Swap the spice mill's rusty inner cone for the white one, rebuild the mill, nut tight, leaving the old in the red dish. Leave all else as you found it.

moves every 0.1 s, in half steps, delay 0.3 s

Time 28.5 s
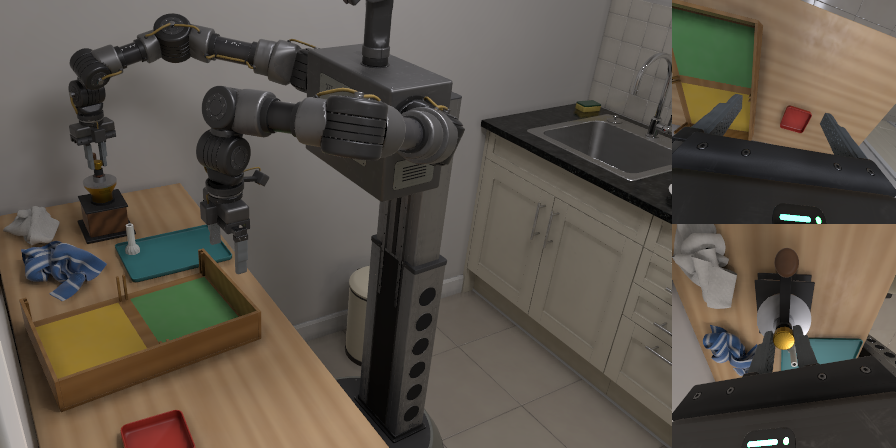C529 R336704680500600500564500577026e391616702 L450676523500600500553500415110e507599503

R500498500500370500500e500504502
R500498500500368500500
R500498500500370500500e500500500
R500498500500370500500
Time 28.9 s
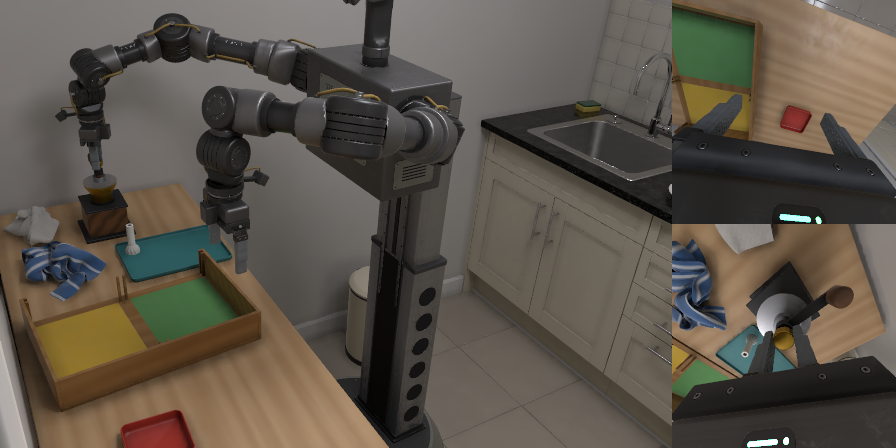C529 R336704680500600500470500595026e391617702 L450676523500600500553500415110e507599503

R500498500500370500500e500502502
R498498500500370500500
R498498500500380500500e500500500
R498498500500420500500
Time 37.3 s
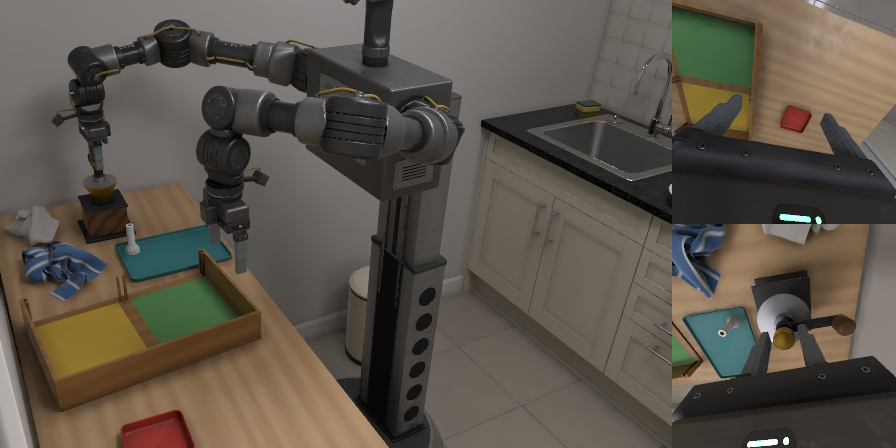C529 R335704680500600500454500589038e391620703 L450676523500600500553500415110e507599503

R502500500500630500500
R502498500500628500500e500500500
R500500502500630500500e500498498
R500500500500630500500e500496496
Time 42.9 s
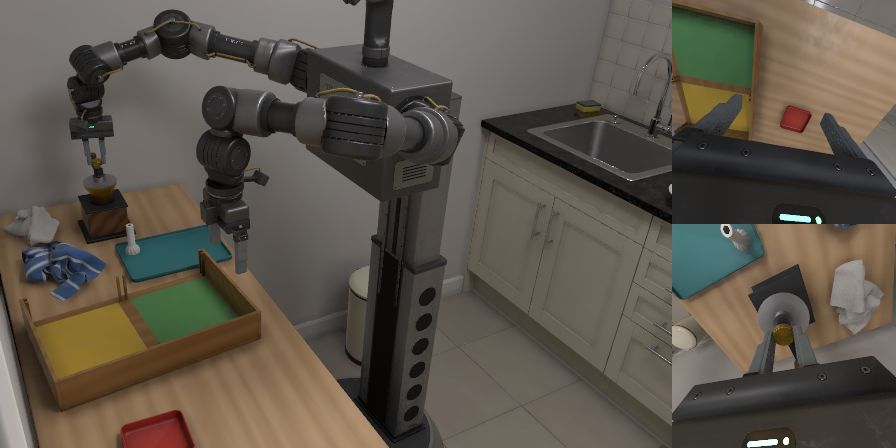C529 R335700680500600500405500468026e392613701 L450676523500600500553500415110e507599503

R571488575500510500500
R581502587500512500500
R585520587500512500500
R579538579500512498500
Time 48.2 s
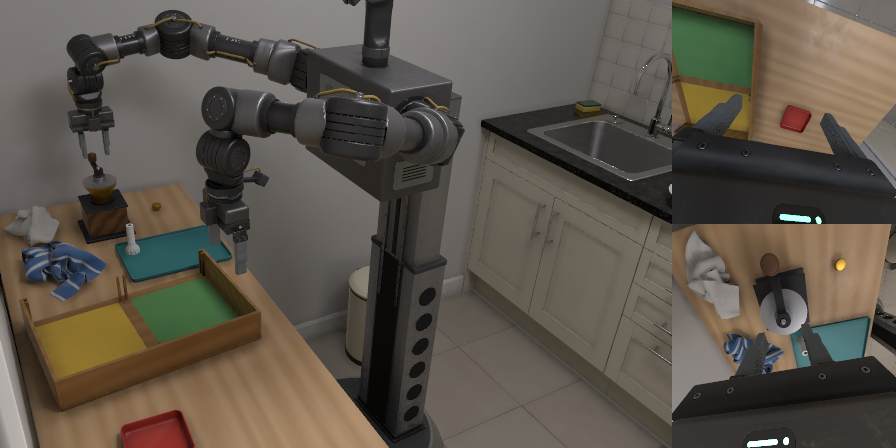C529 R336696679500600500587500549048e391615702 L450676523500600500553500415110e507599503

hold
hold
R500510502
R500526502
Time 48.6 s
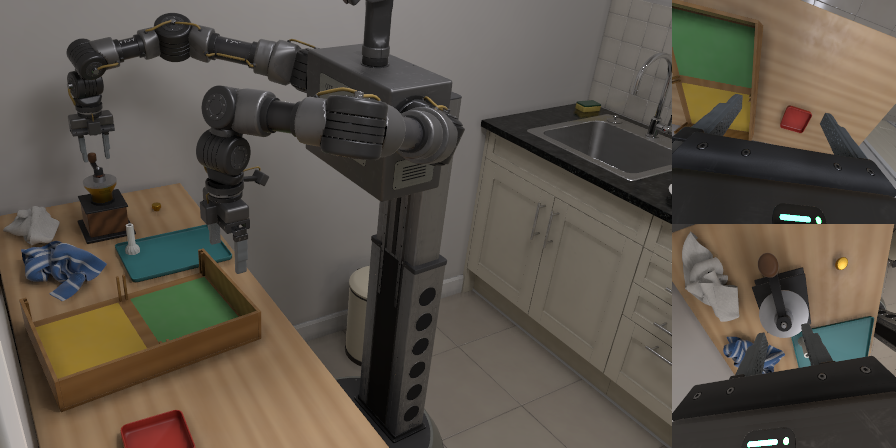C529 R336698679500600500587500548048e391616702 L450676523500600500553500415110e507599503

R500542502500502500500
R500548500
R500542500
R500530500
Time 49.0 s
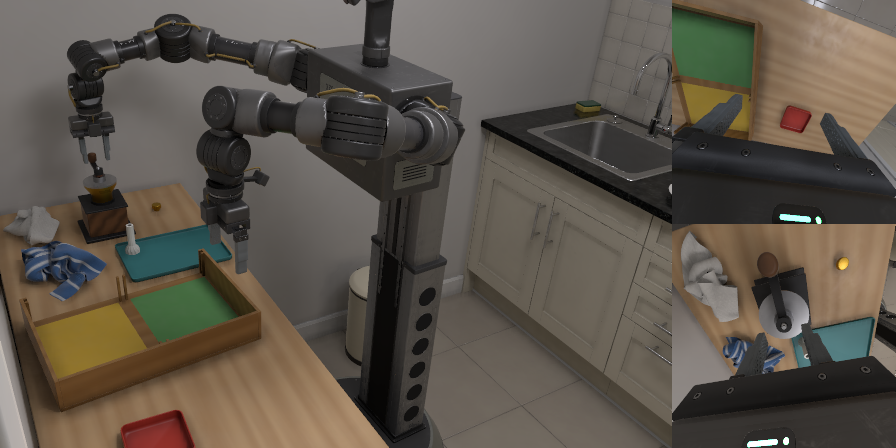C529 R336700680500600500587500549048e391617702 L450676523500600500553500415110e507599503

R500514500
hold
hold
R502500500500500500460
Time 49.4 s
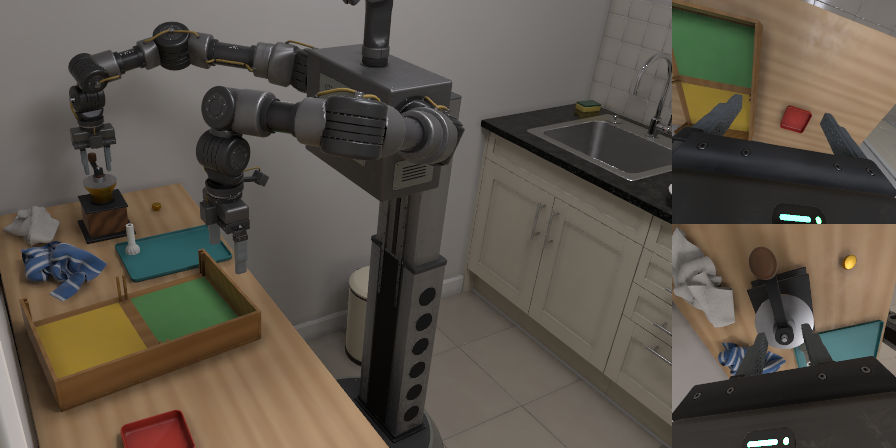C529 R335708680500600500588500548048e390622702 L450676523500600500553500415110e507599503

R500500500500500500460
R500500500500500500460
R500498500500500500467
hold
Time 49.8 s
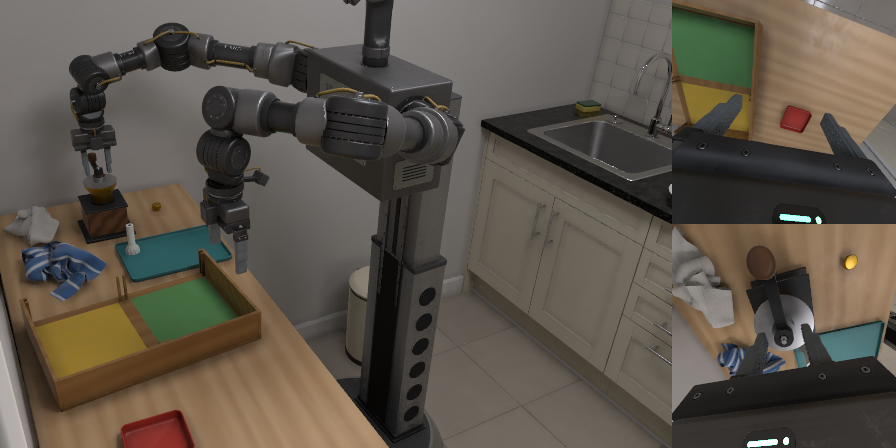C529 R336709680500600500588500548040e390623702 L450676523500600500553500415110e507599503

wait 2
R500492500
R500484502
R500474502
R502468500
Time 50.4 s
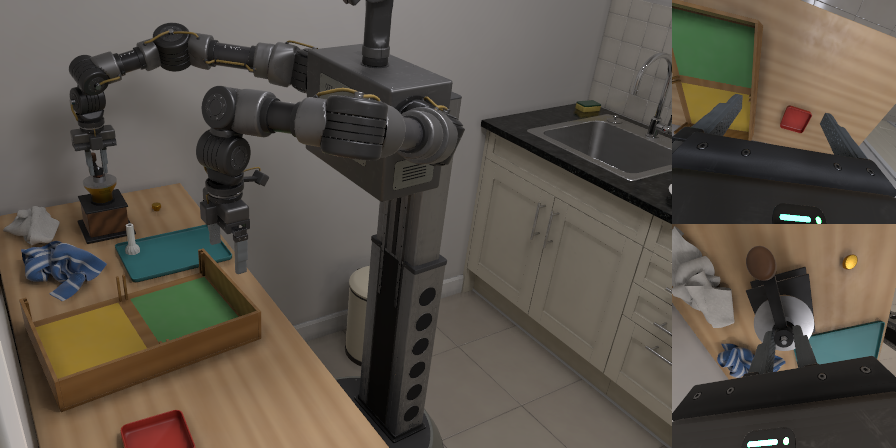C529 R336709680500600500588500548026e390623702 L450676523500600500553500415110e507599503

R502468500
R502472500
R502482500
hold
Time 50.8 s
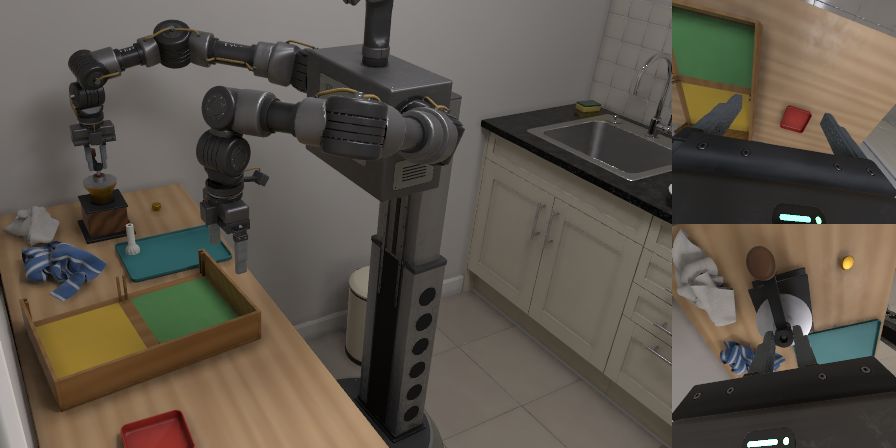C529 R336705680500600500588500548026e391620702 L450676523500600500553500415110e507599503

hold
hold
R506490498
R520482494
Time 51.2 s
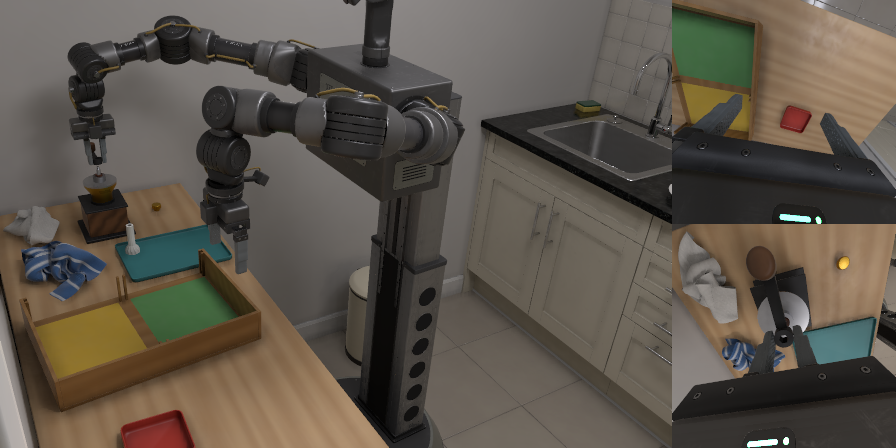C529 R336701680500600500588500548026e391618702 L450676523500600500553500415110e507599503

R548482481500500502500e513476548
R578490469e517470558
R598496459502498500500e517476552
R606498455502498500500e512486538
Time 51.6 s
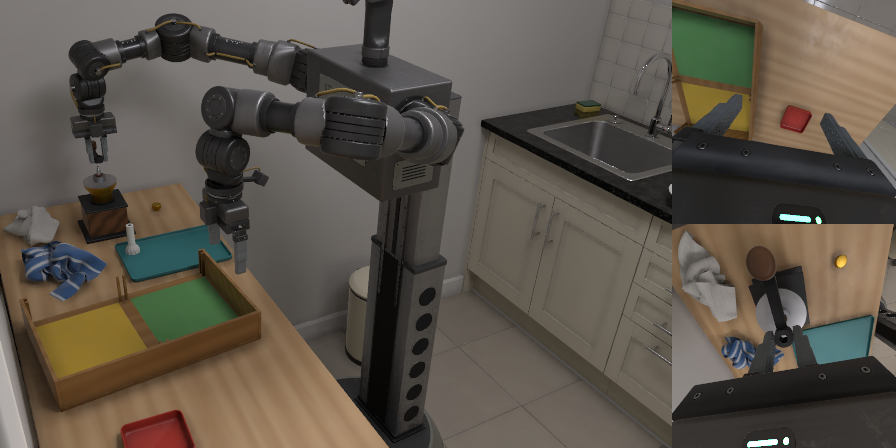C529 R338699679500600500588500548026e391617704 L450676523500600500553500415110e507599503

R609502451e510486526
R612504453502500500500e508482514
R614502453e504484500
R616500455e500490488
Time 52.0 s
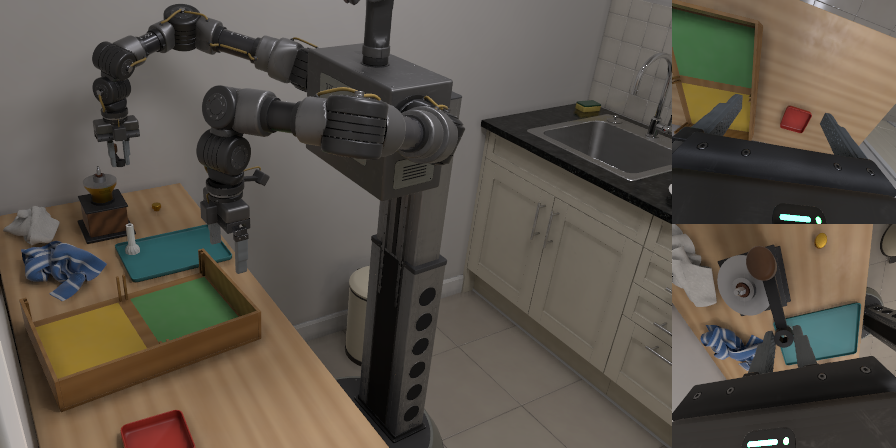C529 R357698671498600501587501548026e394612714 L450676523500600500553500415110e507599503

R614502453502500498500e496492478
R614508453e492494462
R612522453502500500500
R610536457502498500500
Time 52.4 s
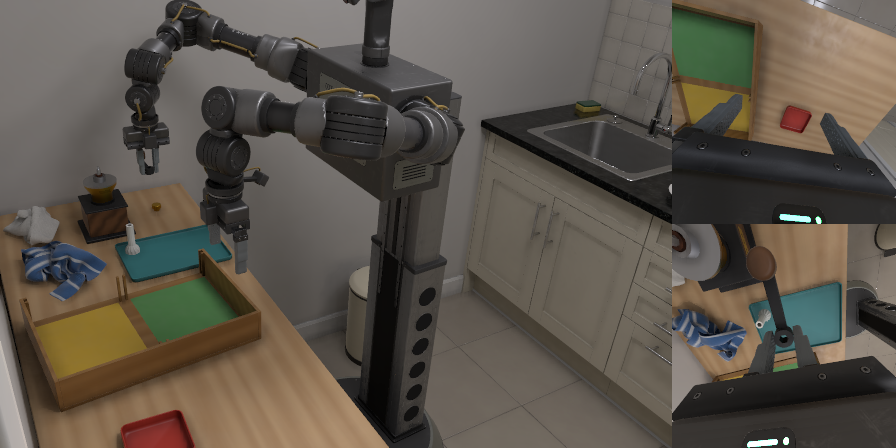C529 R379699662498600502588501548026e395609716 L450676523500600500553500415110e507599503

R598560463
R584580467502500500500
R564596475
R544606484502500500500e485572438
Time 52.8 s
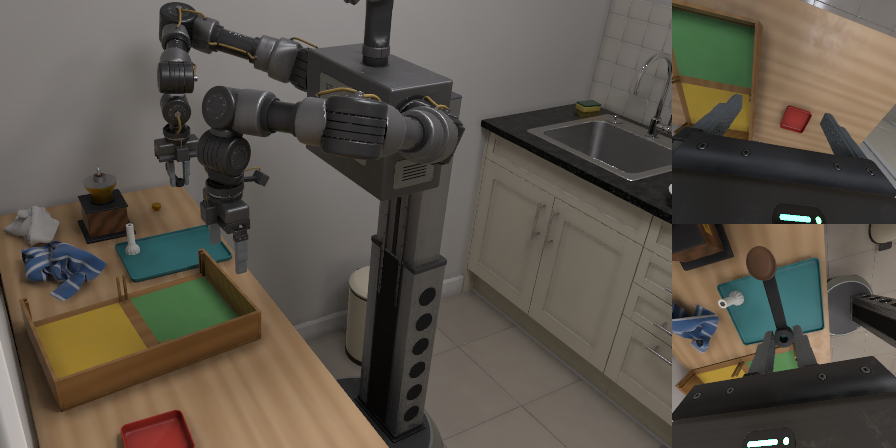C529 R401704653497600504587501549026e393610707 L450676523500600500553500415110e507599503

R522612490e492592458
R512614494
R506614498
R502606500
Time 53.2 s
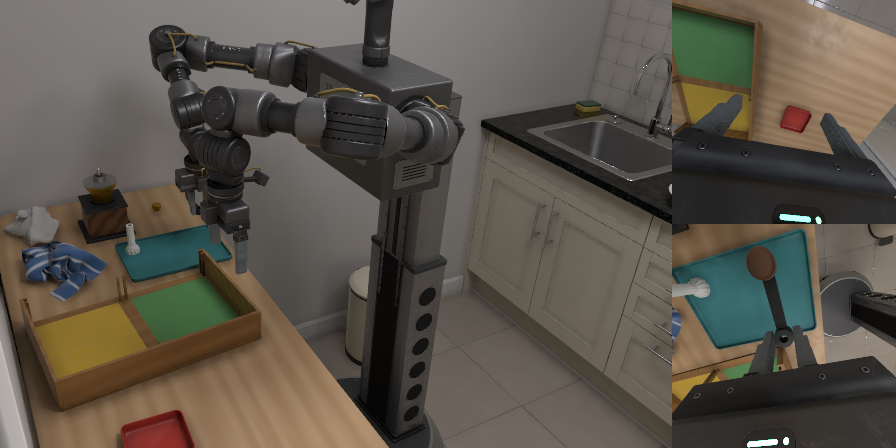C529 R412723649497600505587500549026e390622692 L450676523500600500553500415110e507599503

R500584502
R500556502
R500536500
R500524500
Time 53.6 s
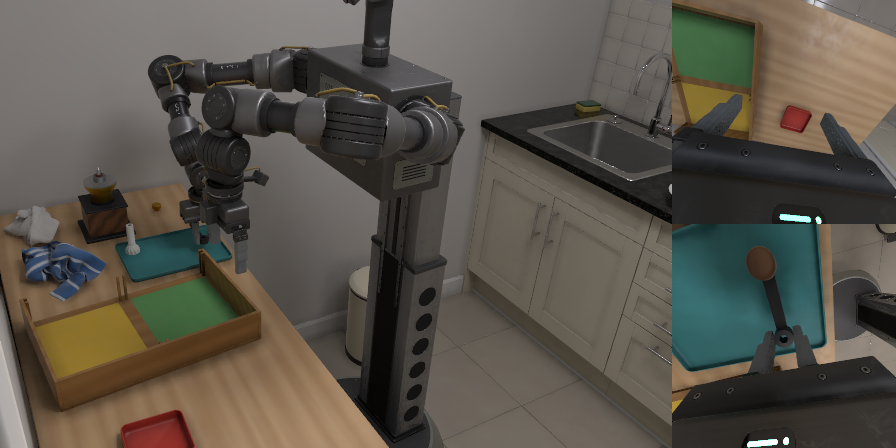C529 R414745648497600506587499549026e390641688 L450676523500600500553500415110e507599503

R498512500
R500504500500500500516
R500500500
hold
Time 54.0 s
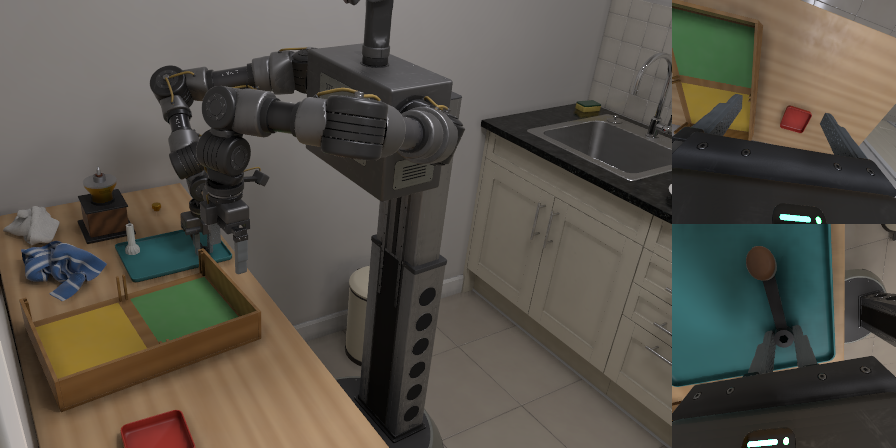C529 R413753648497600505587500549026e391648688 L450676523500600500553500415110e507599503

hold
hold
hold
R500484500e498482492
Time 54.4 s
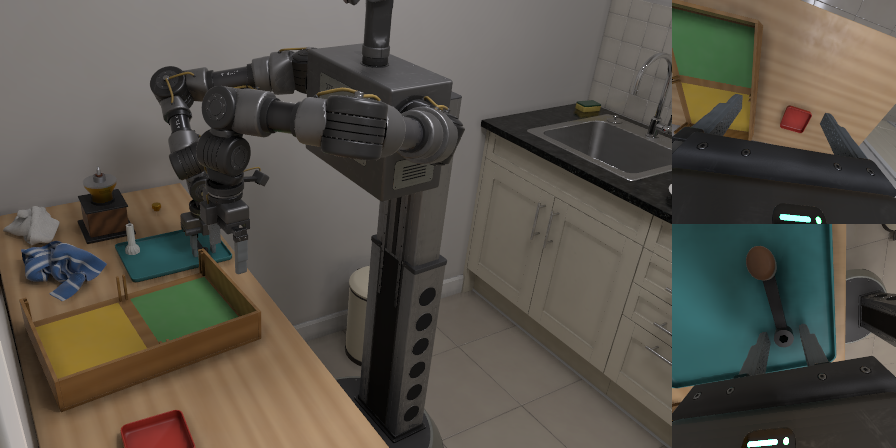C529 R413753648497600505587500549042e391648688 L450676523500600500553500415110e507599503

R500462500e496468496
R500428500e492444506
R500402502
R500386502
R498382502
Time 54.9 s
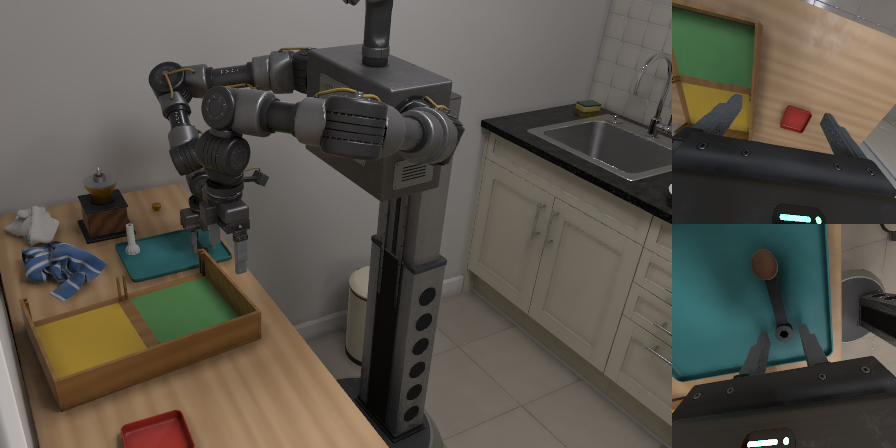C529 R413748648497600505587500549042e390645688 L450676523500600500553500415110e507599503

R490382504
R478384508500500500514e508408536
R460388516e515398552
R444398525500500498500e523402560
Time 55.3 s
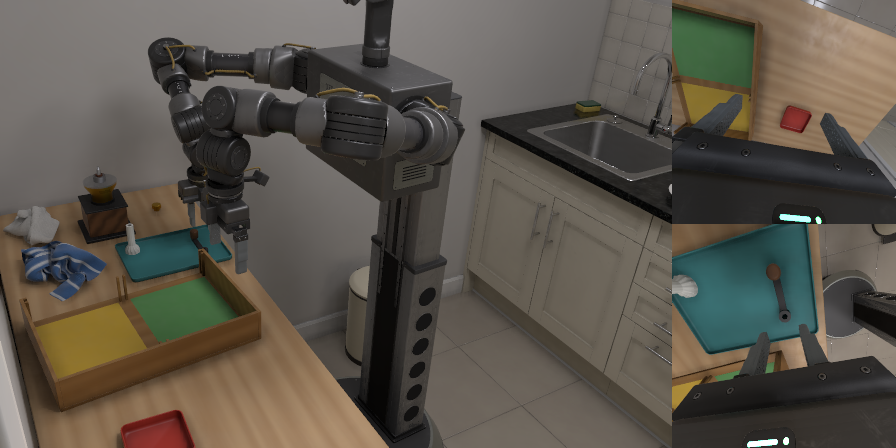C529 R413726648497600505587501549042e389630691 L450676523500600500553500415110e507599503

R424420533e523432570
R408442539498500498500e521466574
R396464543498500498500e517488566
R392480545e513498550
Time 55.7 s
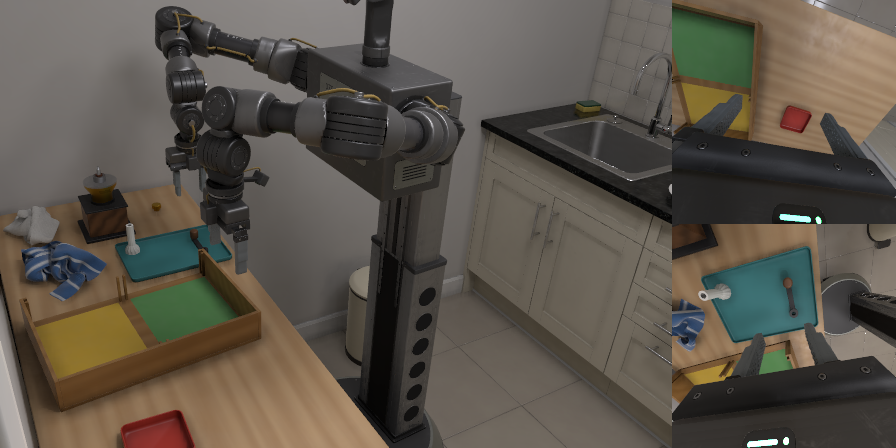C529 R404705652497600504587500549056e392611700 L450676523500600500553500415110e507599503

R388492547500500500500e508506536
R386498545498500500500e504508522
R388502545
R386500543498500500500
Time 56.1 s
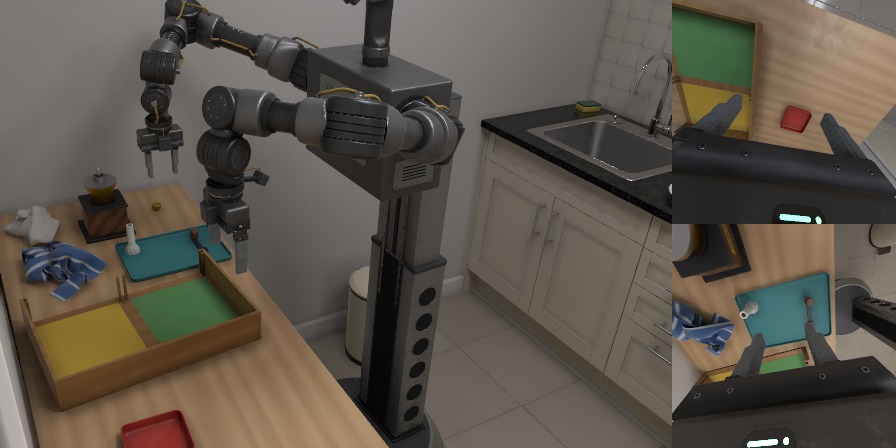C529 R384698660499600503587500549056e395607713 L450676523500600500553500415110e507599503

R386500545
R384498545
R390498545500500502500
R396498541498500502500
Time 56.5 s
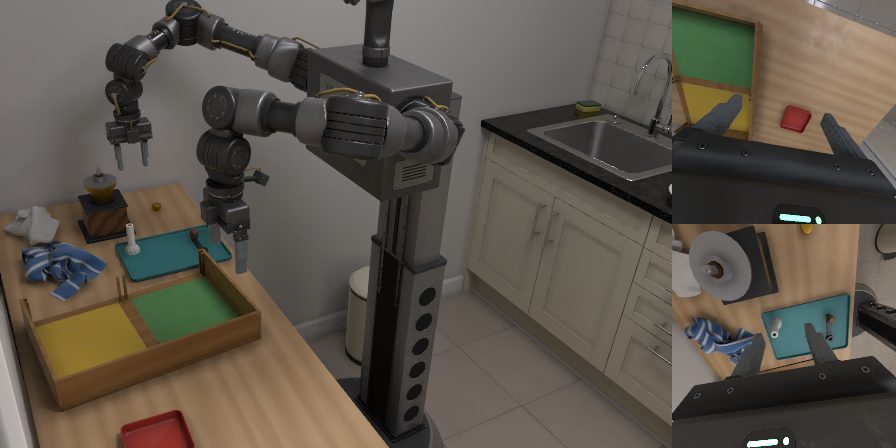C529 R361698669500600501587499549056e395609715 L450676523500600500553500415110e507599503

R420506531
R446514519
R474520508
R490522502
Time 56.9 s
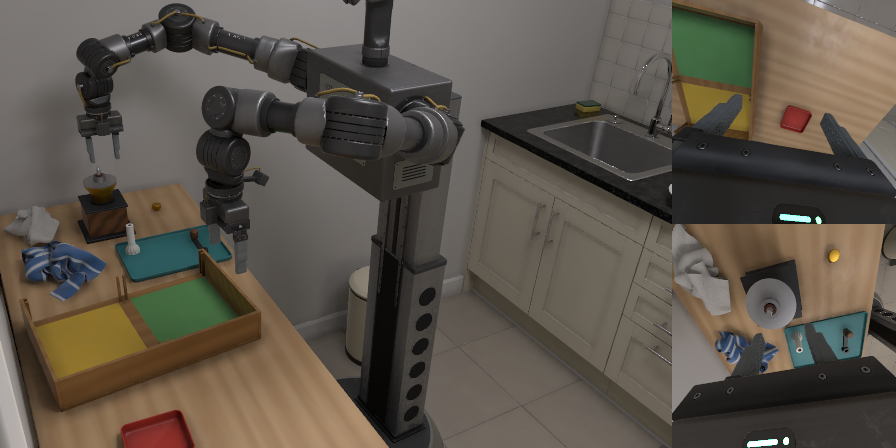C529 R339697678500600500587500549056e392612705 L450676523500600500553500415110e507599503

R500516500
hold
R500502500500500500500
hold
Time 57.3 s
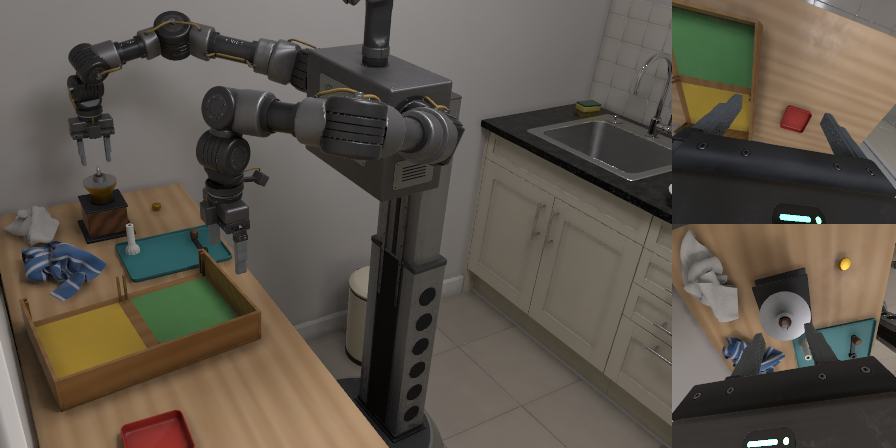C529 R335701679500600500587500549056e391615702 L450676523500600500553500415110e507599503

hold
hold
R502514502
R504530502
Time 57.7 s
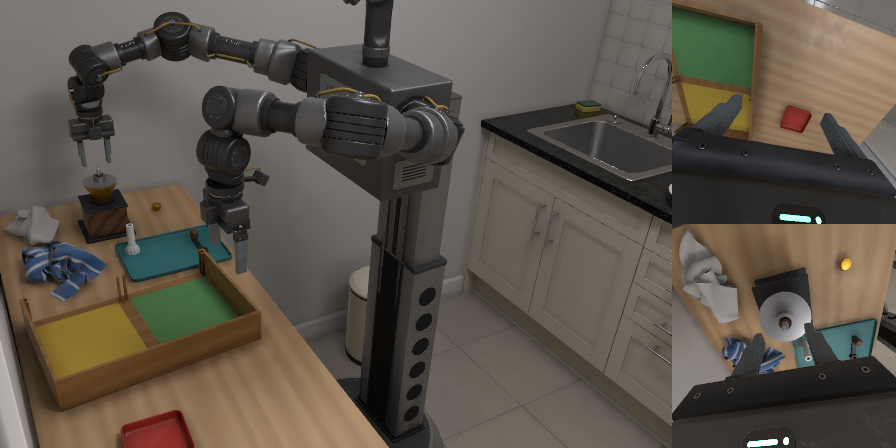C529 R335702679500600500587500549056e391616701 L450676523500600500553500415110e507599503

R502548502
R500554500
R500546500e496538498
R500532500
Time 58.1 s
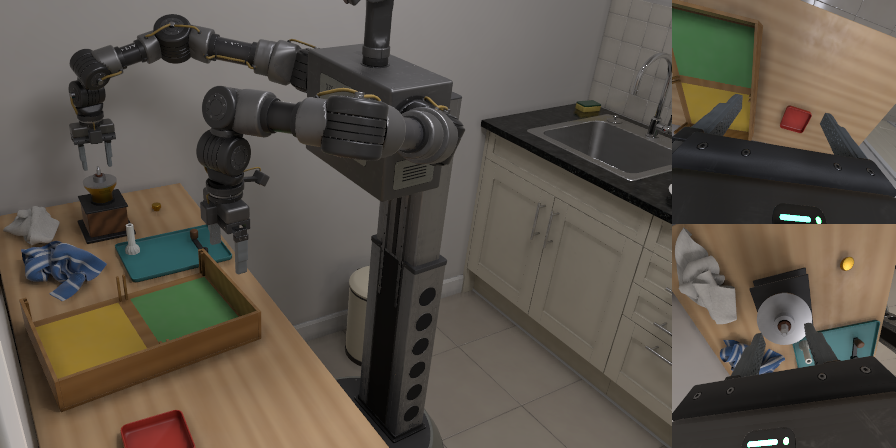C529 R336705680500600500587500549056e391617702 L450676523500600500553500415110e507599503

R500516500
hold
hold
R502498500500500500460
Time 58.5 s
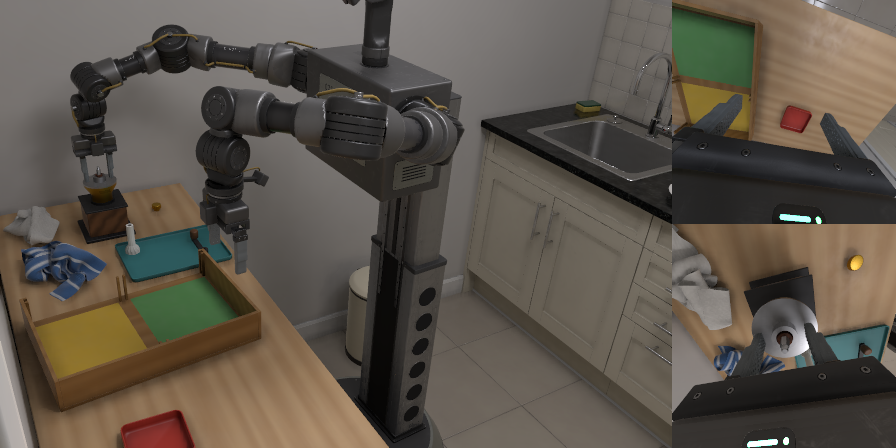C529 R335714680500600500587500549056e390624701 L450676523500600500553500415110e507599503

R500500500500500500460
R500500500500500500460
R500500500500500500460
R502498500500500500466
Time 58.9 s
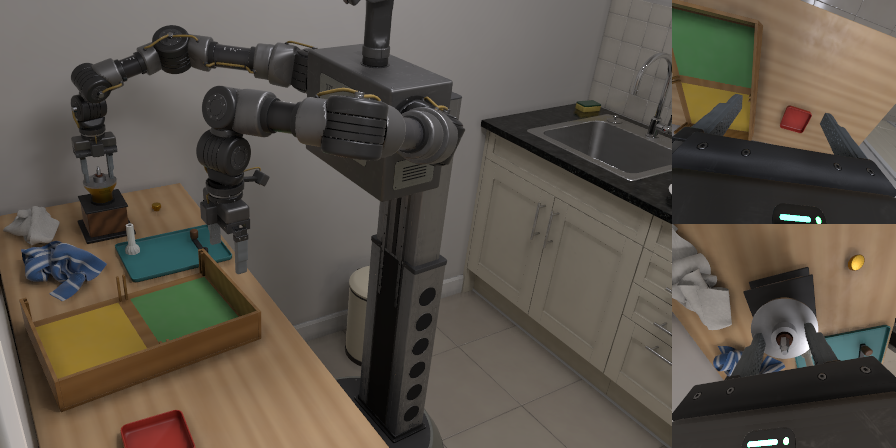C529 R335714680500600500587500549052e390624701 L450676523500600500553500415110e507599503

hold
hold
R500490500
R500478500
R502464500
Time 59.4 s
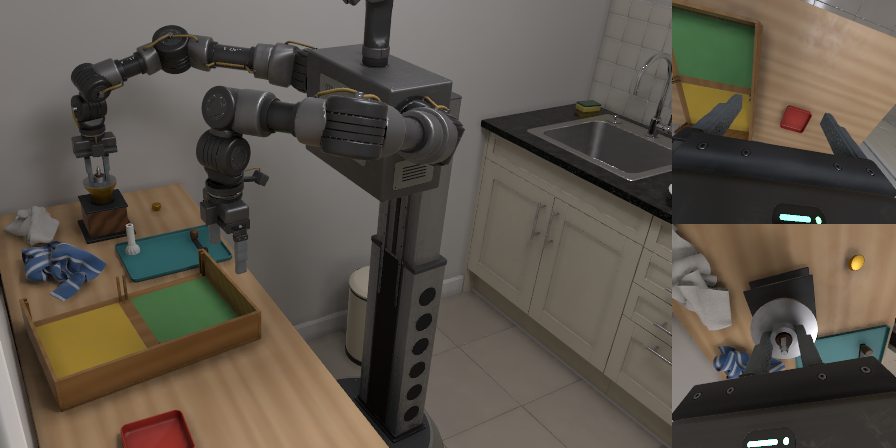C529 R335714680500600500587500549033e390624702 L450676523500600500553500415110e507599503

R502454500
R502450500
R500450500
R500456500
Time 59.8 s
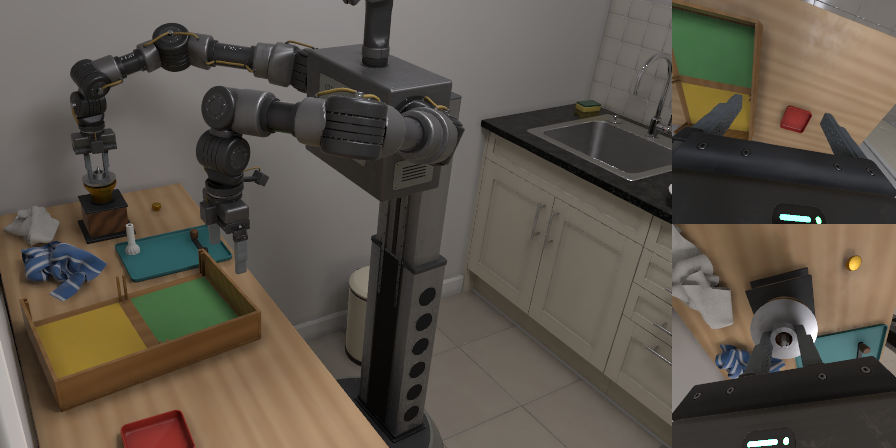C529 R335711680500600500587500549033e390622702 L450676523500600500553500415110e507599503

R500462500
R500478500
R500490500
hold
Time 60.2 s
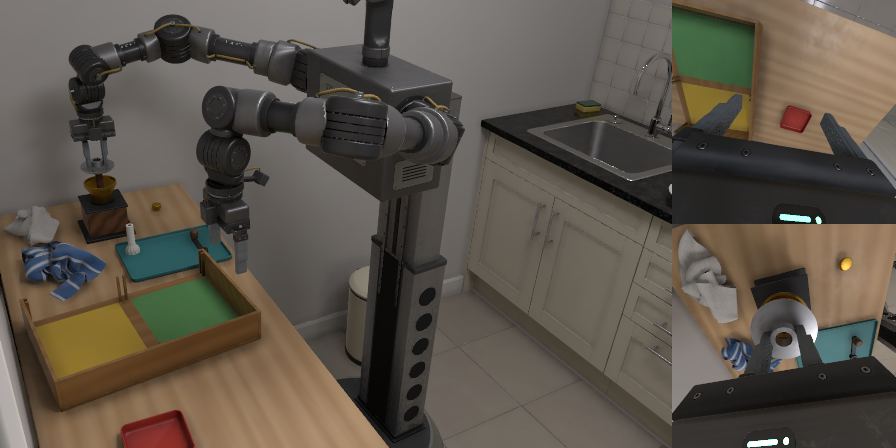C529 R335701680500600500587500549033e391617702 L450676523500600500553500415110e507599503

hold
R508490496
R520482492
R546482478
R572490463
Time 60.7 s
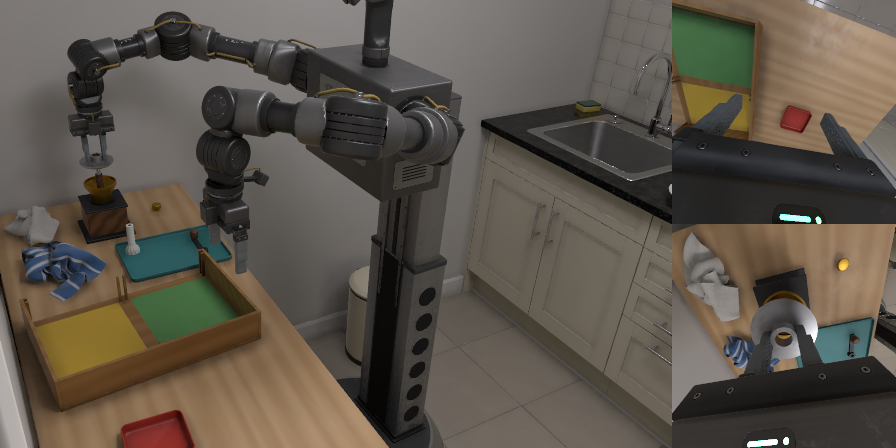C529 R335698680500600500587500549033e391615702 L450676523500600500553500415110e507599503

R596494457e515482552
R606496453e516472542
R607502449e512480528
R605512447e504498512
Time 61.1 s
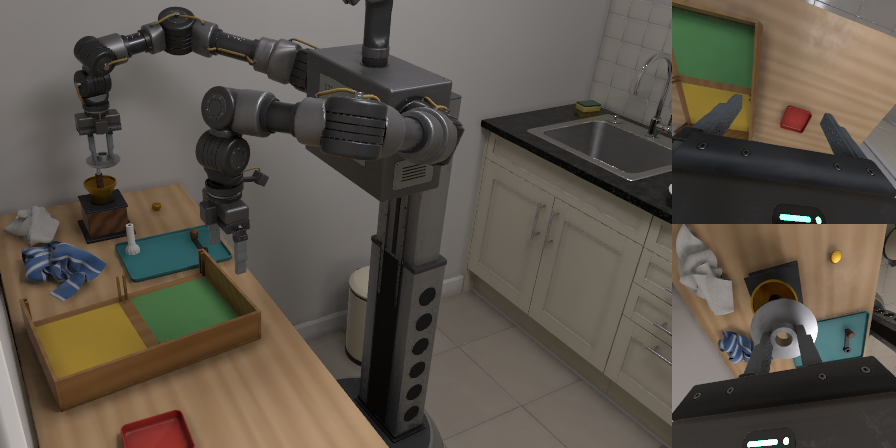C529 R343696676499600500587500549033e393613709 L450676523500600500553500415110e507599503

R603526447e498510502
R601542451e494514492
R588562455
R572580461
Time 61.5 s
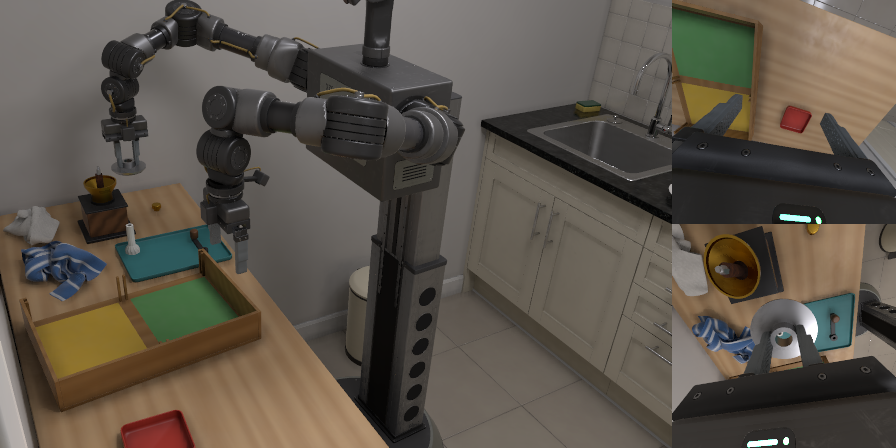C529 R364696666499600500587501549033e395610715 L451676523500600500553500415110e507599503

R552598471
R536610482
R520616492
R510616498
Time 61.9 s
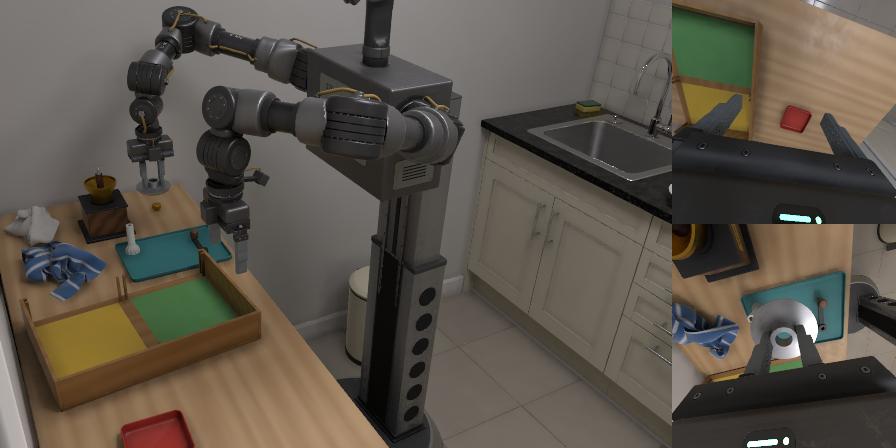C529 R381708657499600500587500549033e393615711 L451676523500600500553500415110e507599503

R504610500
R502604500
R500580498
R500554498
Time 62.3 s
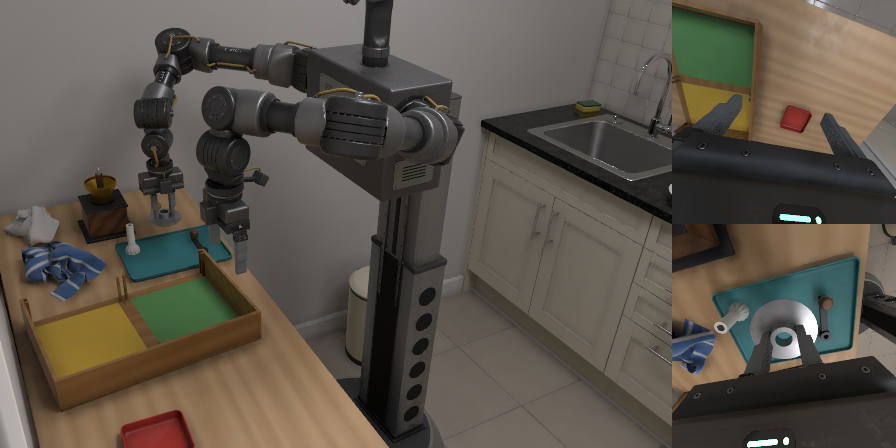C529 R386730655500600500587500549033e391629706 L450676523500600500553500415110e507599503

R500532500
R502524502
hold
R500506500500500500523
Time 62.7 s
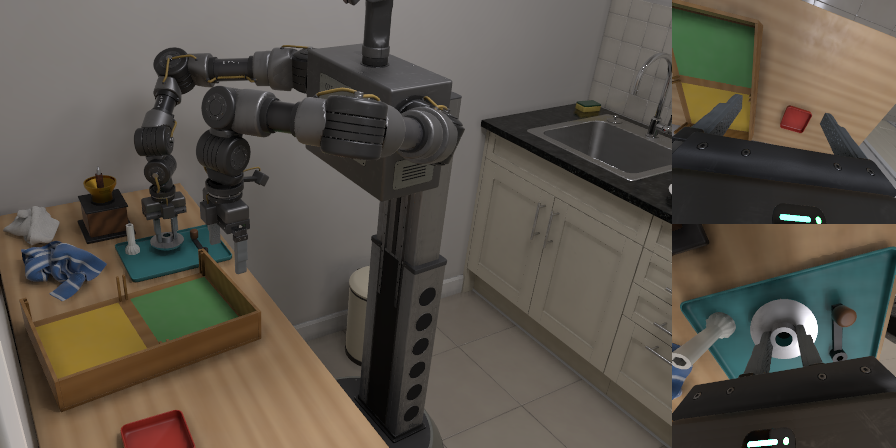C529 R387747654500600500587500549033e390640703 L450676523500600500553500415110e507599503

hold
hold
hold
hold
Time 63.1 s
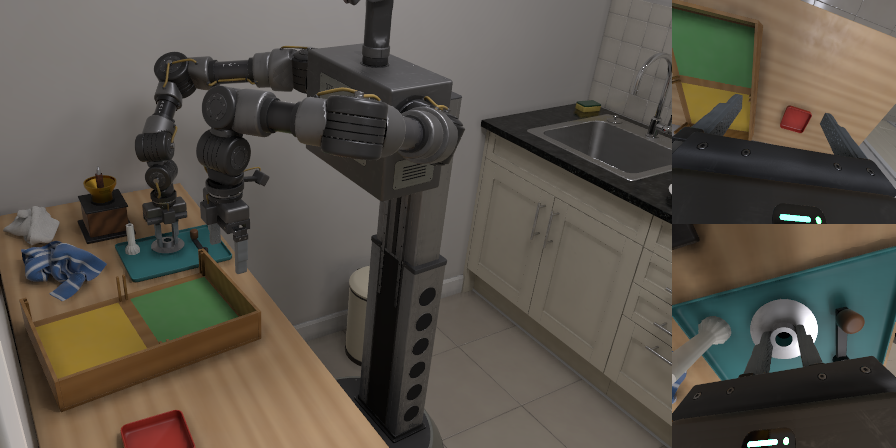C529 R387750655500600500587500549036e391642702 L450676523500600500553500415110e507599503

hold
R500484500
R500464500
R500434500e498454514
R500410500e498440516
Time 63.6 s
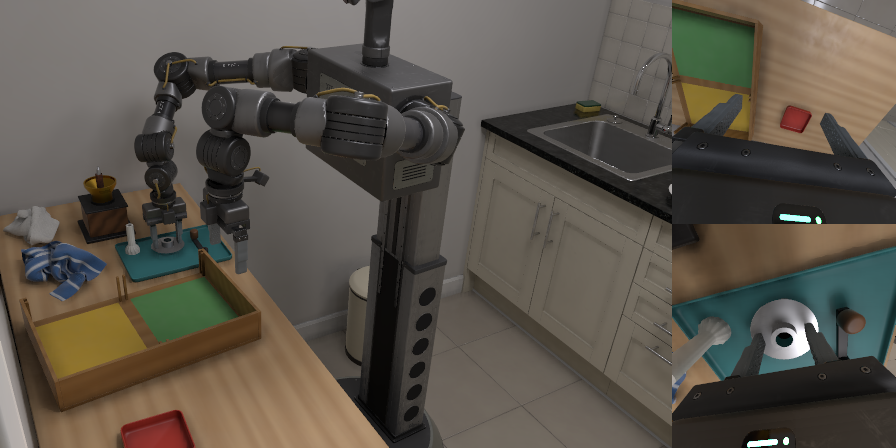C529 R387751655500600500587500549056e391643702 L450676523500600500553500415110e507599503

R500394500e502432520
R498388500e504428522
R490384504
R480386508500500500540
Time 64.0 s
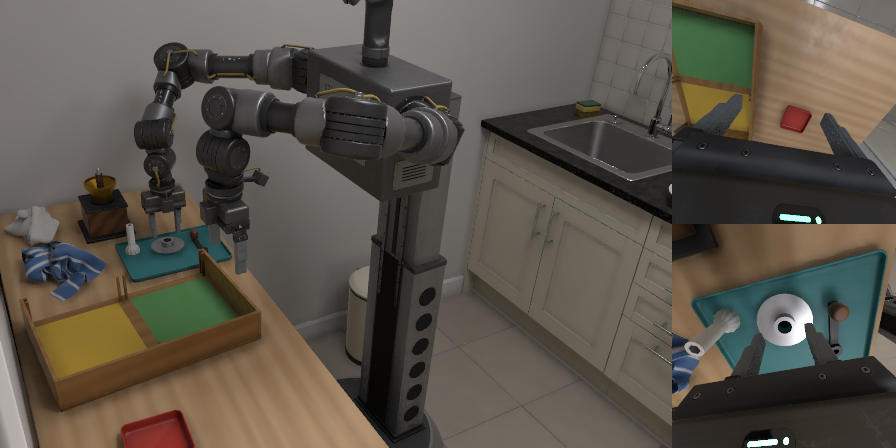C529 R386739655500600500587500549056e390635705 L450676523500600500553500415110e507599503

R464394516500500500540
R448404529502500498540
R430422539502500498537
R416440545e514456518
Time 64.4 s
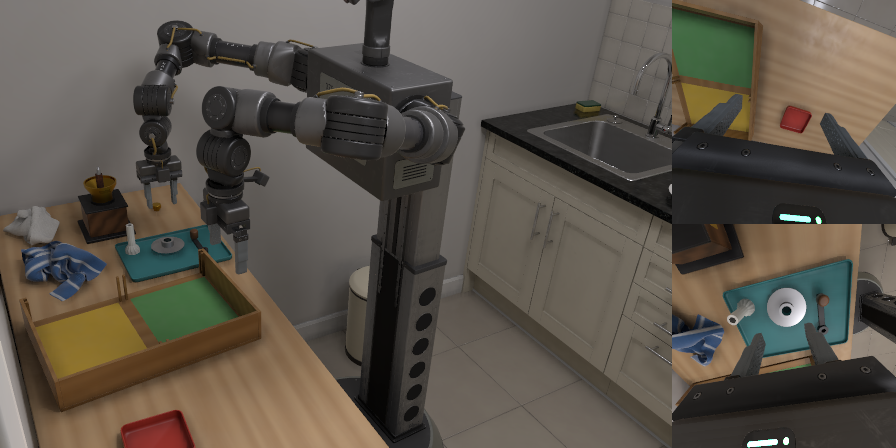C529 R385716655499600499587501549059e392621710 L450676523500600500553500415110e507599503

R405460549e510460502
R397474549e504474490
R397488549e496494480
R395498551
